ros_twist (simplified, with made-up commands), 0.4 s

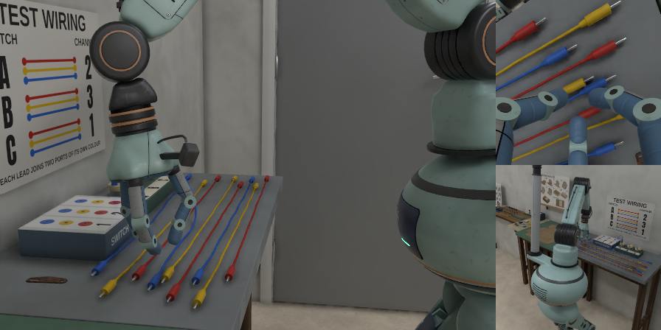R 432 252 59, -18 2 -98, 85 51 -14, 24, tips 0 -20 146, 17 10 146, -18 10 147. Base. Camera 224 885 308, 13 -97 -22, -99 -14 0

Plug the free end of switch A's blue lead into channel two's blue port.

twist: {linear: {x: 0.000, y: 0.002, z: -0.015}, angular: {x: 0.00, y: 0.00, z: 0.00}}
gripper: {position: 0.023}
thumb: {thumb_x: 0.000, thumb_y: 0.009, thumb_z: 0.000}
index: {index_x: 0.004, index_y: 0.001, index_z: -0.002}
middle: {middle_x: 0.005, middle_y: -0.003, middle_z: -0.001}
cmd_vel: {linear: {x: 0.000, y: 0.000}, angular: {z: 0.000}}
